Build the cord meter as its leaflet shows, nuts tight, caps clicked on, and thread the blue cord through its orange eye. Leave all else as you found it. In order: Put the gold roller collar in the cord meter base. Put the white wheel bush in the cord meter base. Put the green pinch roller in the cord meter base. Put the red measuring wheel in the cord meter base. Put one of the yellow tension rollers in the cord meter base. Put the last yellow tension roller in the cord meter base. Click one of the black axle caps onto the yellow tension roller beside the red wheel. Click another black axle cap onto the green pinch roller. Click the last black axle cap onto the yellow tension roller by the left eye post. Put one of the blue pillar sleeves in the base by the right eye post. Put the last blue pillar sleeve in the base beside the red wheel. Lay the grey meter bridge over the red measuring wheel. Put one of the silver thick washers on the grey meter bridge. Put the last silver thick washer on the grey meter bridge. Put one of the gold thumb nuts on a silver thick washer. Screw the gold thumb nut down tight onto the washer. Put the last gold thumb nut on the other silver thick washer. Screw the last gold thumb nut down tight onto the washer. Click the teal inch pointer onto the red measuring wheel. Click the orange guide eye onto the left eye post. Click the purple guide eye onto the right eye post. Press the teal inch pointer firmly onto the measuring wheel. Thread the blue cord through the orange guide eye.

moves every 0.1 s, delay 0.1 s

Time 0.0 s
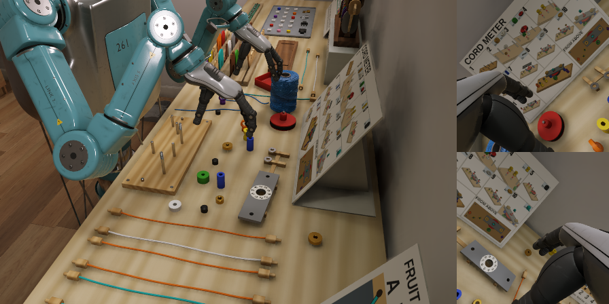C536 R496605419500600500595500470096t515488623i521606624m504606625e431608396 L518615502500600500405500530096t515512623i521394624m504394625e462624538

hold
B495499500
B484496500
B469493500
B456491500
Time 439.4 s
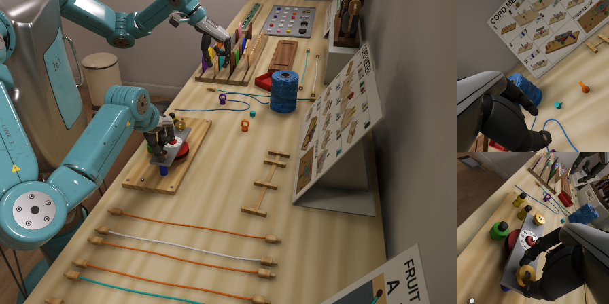C536 R457639441500600500541500591007t504531624i527561626m506544569e423605352 L489617526500600500401500511017t515475624i515431626m507456574e410603560

Rt511510497i493491496
Rt511511497i495490496
Ri497489497
Rt503499500i497500500
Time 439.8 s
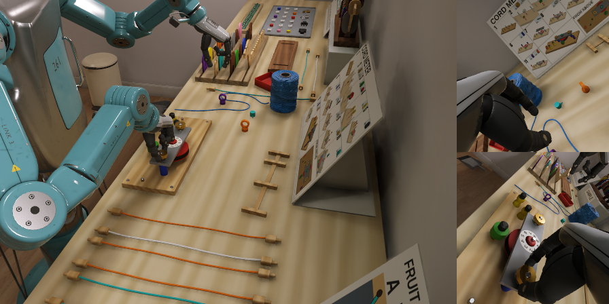C536 R457639441500600500541500591012t512527624i518564625m506544569e423605353 L489617526500600500401500511017t515475624i515431626m507456574e410603560

Rt501496500i498503500
Rt500495499i499504499
Rt497497499i504503499
Rt491500500i510500500
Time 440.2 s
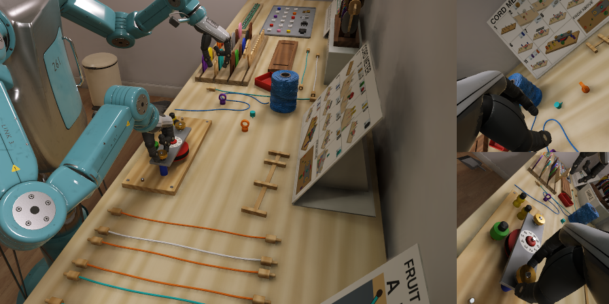C536 R456639441500600500541500591017t514524624i515567625m506544569e423605352 L489617526500600500401500511017t515475624i515431626m507456574e410603560

Rt486505500i514495500
Rt486508500i513492500
Rt493509500i506492500
Rt502510500i499491499
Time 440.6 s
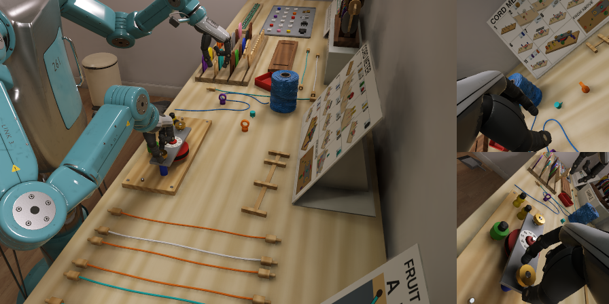C536 R456639441500600500541500591013t501527624i530564625m506544569e423605352 L489617526500600500401500511017t515475624i515431626m507456574e410603560

Rt508512499i494488497
Rt509511499i493489497
Rt510506500i494492498
Rt510506499i494492497
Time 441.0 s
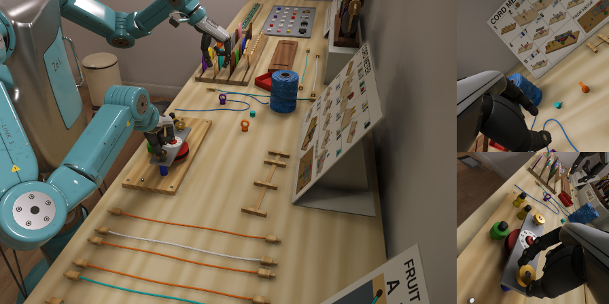C536 R456639441500600500541500591002t500534624i530558625m506544569e423605352 L489617526500600500401500511017t515475624i515431626m507456574e410603560

Rt511506499i494492497
Rt511507498i494492496
Rt512508498i494492496
Rt512509497i494491496
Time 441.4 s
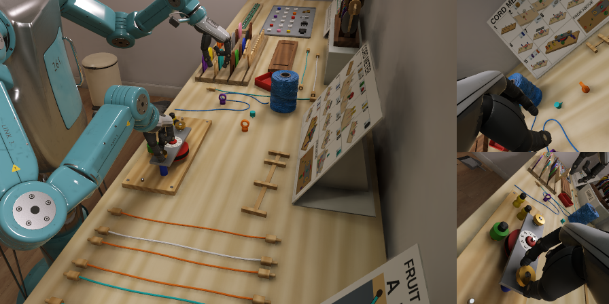C536 R456639441500600500541500591008t504530625i525561626m506544569e423605353 L489617526500600500401500511017t515475624i515431626m507456574e409603560

Rt511510497i494490496
Rt510511496i495489496
Rt508512497
Rt502498500i498502500
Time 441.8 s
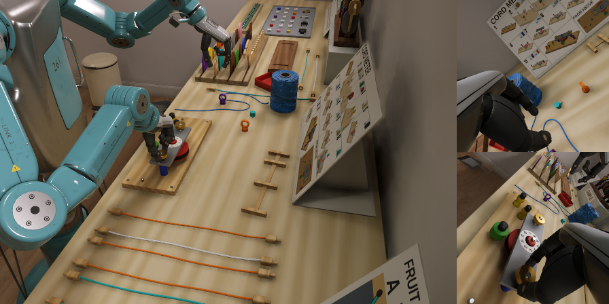C536 R457639441500600500541500591012t512527624i517564625m506544569e423605352 L489617526500600500401500511017t515475624i515431626m507456574e410603560

Rt501496500i500505500
Rt499496500i502504500
Rt493499500i507501500
Rt487503500i512497500
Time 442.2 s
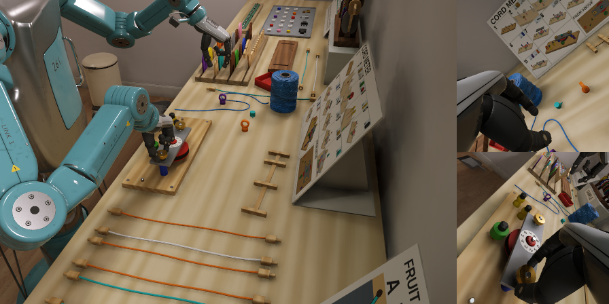C536 R456639441500600500541500591018t514523624i516568625m506544569e423605352 L489617526500600500401500511017t515475624i515431626m507456574e410603560

Rt485507500i514493500
Rt490508500i510492500
Rt498509500i502491499
Rt506511499i495489497
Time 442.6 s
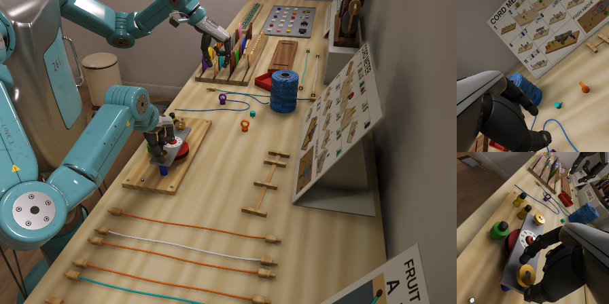C536 R456639441500600500541500591010t499528625i531563626m506544569e423605352 L489617526500600500401500511017t515475624i515431626m507456574e410603560

Rt510512498i493488496
Rt510507499i494491497
Ri494492497
Rt510507499i493492497
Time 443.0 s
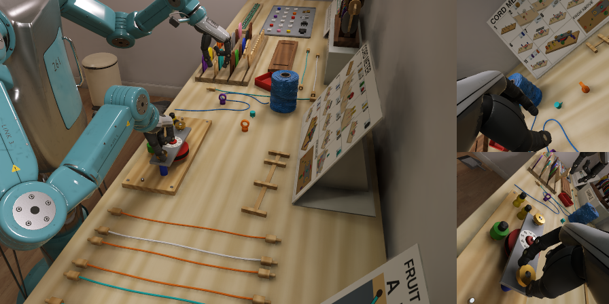C536 R456639441500600500541500591003t501533624i530558625m506544569e423605353 L489617526500600500401500511017t515475624i515431626m507456574e410603560

R500500500t511507499i493492497
Rt512508498i493492496
Rt513509497i494491496
Rt512510497i494490496
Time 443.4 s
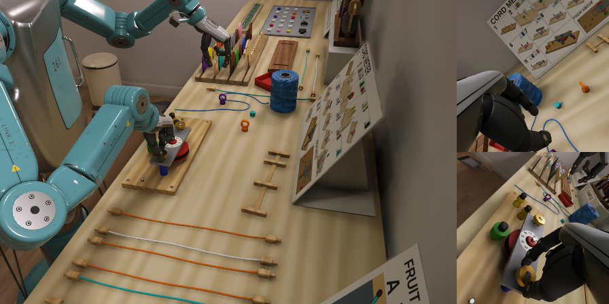C536 R456639441500600500541500591009t504529625i524562626m506544569e423605353 L489617526500600500401500511017t515475624i515431626m507456574e409603560

Rt511512497
Ri497489497
Rt503500500i497501500
Rt502497499i499503499
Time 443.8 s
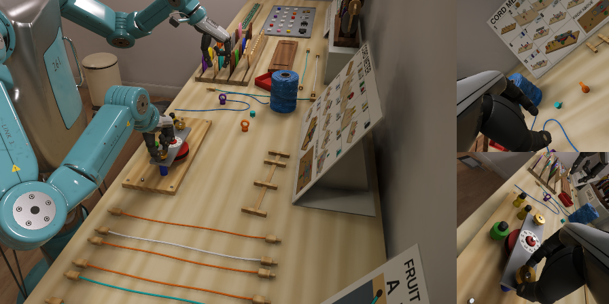C536 R457639441500600500541500591013t512526625i517564625m506544569e423605353 L489617526500600500401500511017t515475624i515431626m507456574e410603560

Rt501496499i500504499
Rt496498500i504502500
Rt489501500i510499500
Rt485506500i514494500
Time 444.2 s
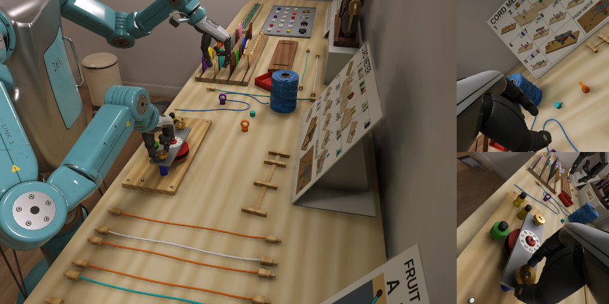C536 R456639441500600500541500591019t513523624i517569625m506544569e423605352 L489617526500600500401500511017t515475624i515431626m507456574e410603560

Rt487508500i513492500
Rt495509500i505492500
Rt504511499i498490498
Rt509512499i493488497
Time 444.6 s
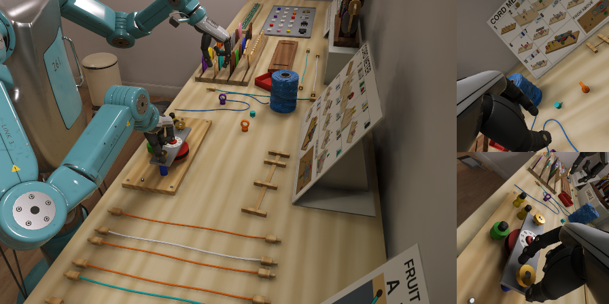C536 R456639441500600500541500591008t498530625i532561625m506544569e423605353 L489617526500600500401500511017t515475624i515431626m507456574e410603560

Rt511508499
Ri494491497
Rt511507499i494492497
Rt511507499i493492497
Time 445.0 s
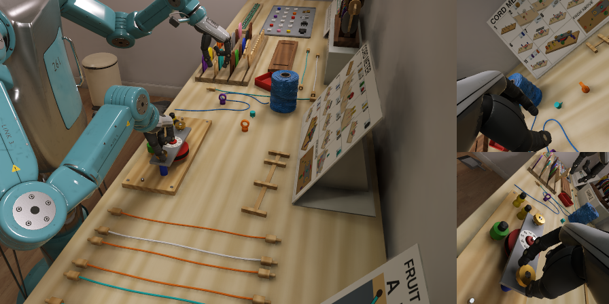C536 R456639441500600500542500591004t501533624i529559625m506544569e423605353 L489617526500600500401500511017t515475624i515431626m507456574e410603560

Rt512508498i493492496
Rt512509498i493491496
Rt513510497i494490496
Rt512511497i495489496
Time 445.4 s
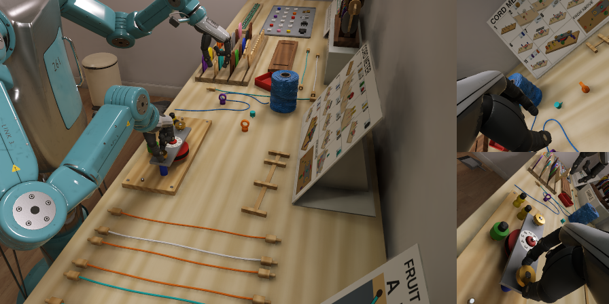C536 R456639441500600500541500591010t505528625i523563626m506544569e423605353 L489617526500600500401500511017t515475624i515431626m507456574e410603560

Rt511513496i496488496
Rt505501499i496500499
Rt503498500i499502500
Rt501496500i500503500
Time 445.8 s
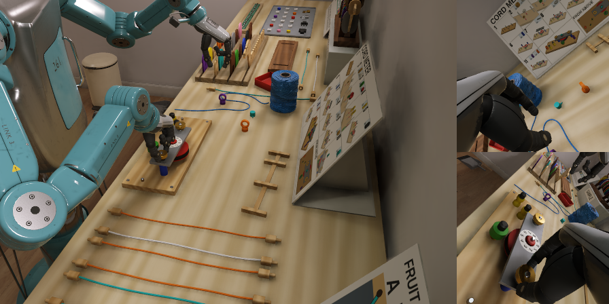C536 R457640441500600500541500591014t513526625i516565625m506544569e423605352 L489617526500600500401500511017t515475624i515431626m507456574e410603560

Rt499497500i503502500
Rt492500500i508500500
Rt486504500i513496500
Rt485508500i513493500
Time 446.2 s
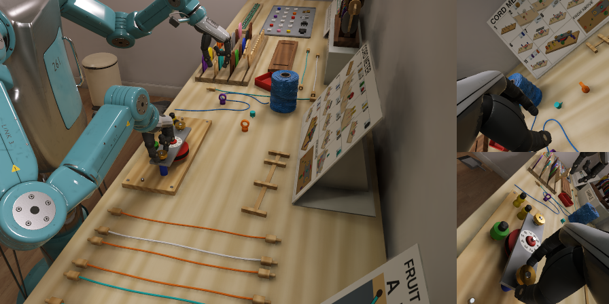C536 R456639441500600500541500591019t511522624i519568626m506544569e423605352 L489617526500600500401500511017t515475624i515431626m507456574e410603560

Rt491509499i508492499
Rt501510499i501491498
Rt508512499i495489497
Rt510511499i493488497
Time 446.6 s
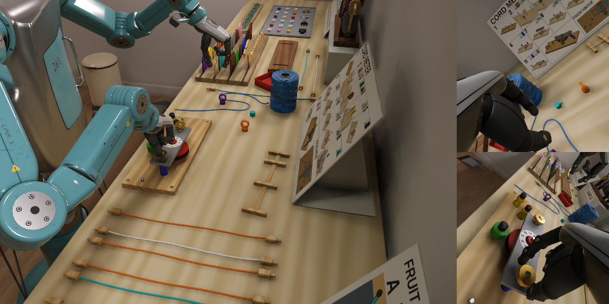C536 R456639441500600500541500591005t498532624i531560625m506544569e423605353 L489617526500600500401500511017t515475624i515431626m507456574e410603560

Rt511507500i494491498
Ri494492497
Rt511507499i493492497
Rt511508498i493492496
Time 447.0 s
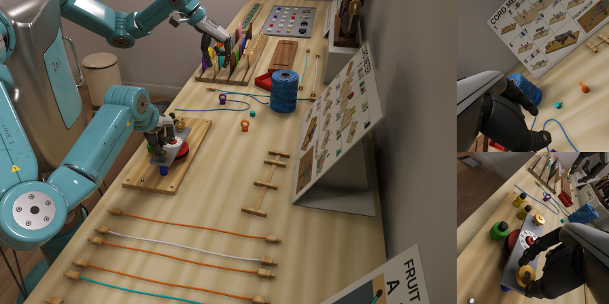C536 R457639441500600500541500591005t501532625i529559626m506544569e423605352 L489617526500600500401500511017t515475624i515431626m507456574e410603560

Rt512509497i493491496
Rt512510497i494491496
Rt511511497i494490496
Rt510511497
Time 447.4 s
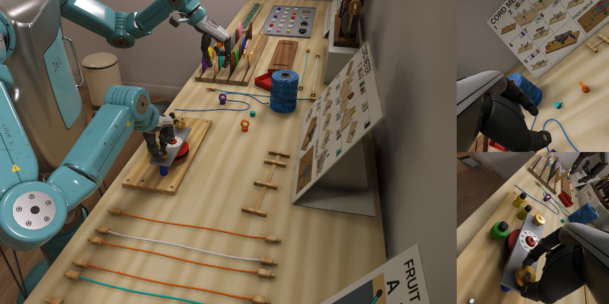C536 R456639441500600500541500591011t508528624i521563626m506544569e423605353 L489617526500600500401500511017t515475624i515431626m507456574e409603560

Rt509512497i498488497
Rt504498500i498501500
Rt503496500i499504500
Rt501496500
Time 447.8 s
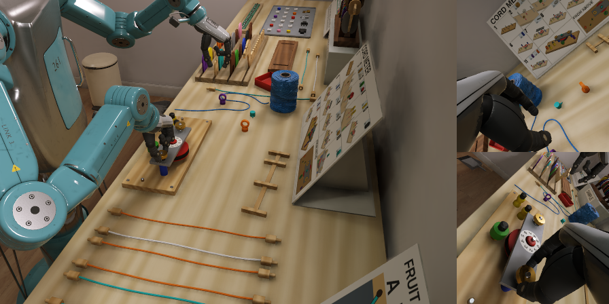C536 R457639441500600500541500591013t512526625i516565626m506544569e423605353 L489617526500600500401500511017t515475624i515431626m507456574e410603560

Rt495498500i505502500
Rt488502500i511498500
Rt485506500i514494500
Rt489509499i511492499
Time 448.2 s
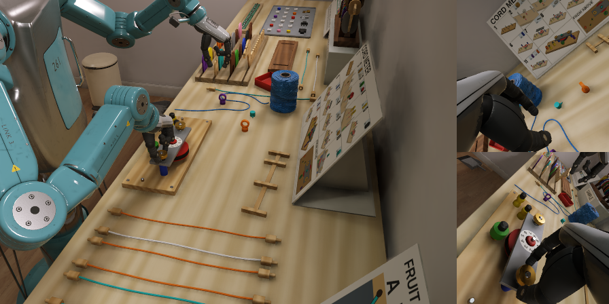C536 R456639441500600500541500591018t508523625i521568626m506544569e423605352 L489617526500600500401500511017t515475624i515431626m507456574e410603560

Rt497509499i504492499
Rt505511499i497490498
Rt509512499i493488497
Rt510507500i494491497
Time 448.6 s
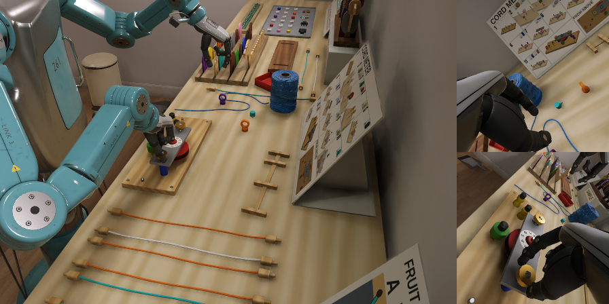C536 R456639441500600500541500591004t499533624i531559625m506544569e423605352 L489617526500600500401500511017t515475624i515431626m507456574e410603560

hold
Rt511507500i495492497
Rt511507499i495492497
Rt511507499i494492497
